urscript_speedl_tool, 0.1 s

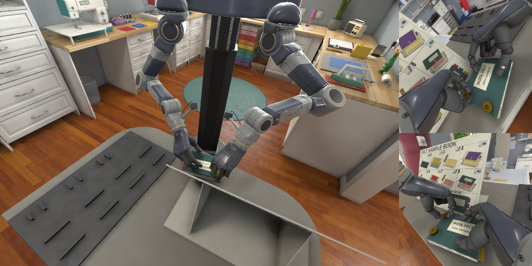R 40 555 436, 66 71 -23, -21 -12 -97, 45, tips 16 17 124, 24 77 125, 6 77 125, -10 40 66, -22 39 59. L 114 557 387, 1 100 0, 80 -1 60, 7, tips 18 -37 123, 23 -58 124, 6 -60 125, -10 -40 61, -22 -40 55. Base. Camera 597, 5 69 73, 100 -7 0

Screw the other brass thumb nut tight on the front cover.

speedl(in_tool([0.000, 0.000, 0.000, 0.00, 0.00, 0.00]), a=5) # right
rq_move(142) # right
set_thumb([-0.012, 0.007, -0.006]) # right
set_index([0.000, 0.000, 0.000]) # right
set_middle([0.000, 0.000, 0.000]) # right
set_ring([0.000, 0.000, 0.000]) # right
set_little([0.000, 0.000, 0.000]) # right
speedl(in_tool([0.005, -0.003, 0.001, 0.01, 0.00, 1.45]), a=5) # left
rq_move(255) # left
set_thumb([0.000, 0.000, 0.000]) # left
set_index([0.000, 0.000, 0.000]) # left
set_middle([0.000, 0.012, -0.008]) # left
set_ring([0.000, 0.000, 0.000]) # left
set_little([-0.001, -0.002, -0.010]) # left
set_base([0.000, 0.000, 0.00])
